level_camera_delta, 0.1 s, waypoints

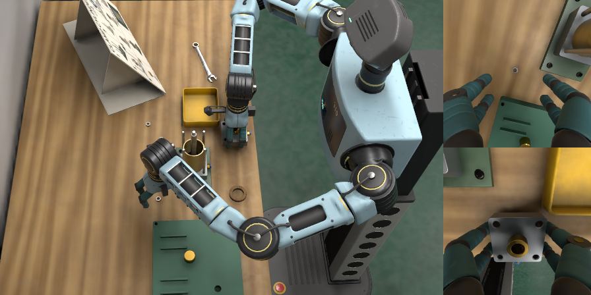R 105 1418 960, 0 100 0, -7 0 100, 69, tips 19 -42 131, 19 44 131, -19 43 131, -19 -42 131. L -97 1380 731, -2 100 8, 94 0 33, 76, tips 19 46 131, 19 -46 131, -19 -46 131, -19 46 131. Base. Camera 1447, 4 84 54, 100 -5 0

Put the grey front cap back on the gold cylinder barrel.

R490424490500501500485t500530494i500453487m500453487r500545487 L497502499491498497501t500501500i500499500m500499500r500501500 B500500500
